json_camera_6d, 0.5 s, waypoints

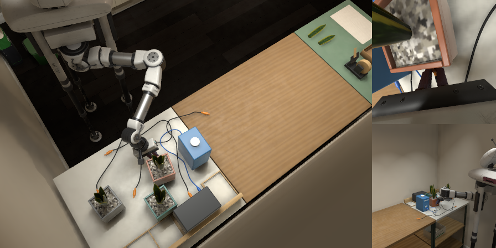R -151 163 1482, 40 49 77, -88 44 17, 13. Base. Camera 1465, 4 -42 -91
{"arm": {"position": [-0.151, 0.163, 1.482], "rotation": [0.261, 0.747, -0.611, -0.880, 0.444, 0.168], "gripper": 0.013}, "base": [0.000, 0.000, 0.000]}

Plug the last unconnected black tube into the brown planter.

{"arm": {"position": [-0.126, 0.118, 1.503], "rotation": [0.068, 0.771, -0.633, -0.928, 0.282, 0.244], "gripper": 0.000}, "base": [0.000, 0.000, 0.000]}
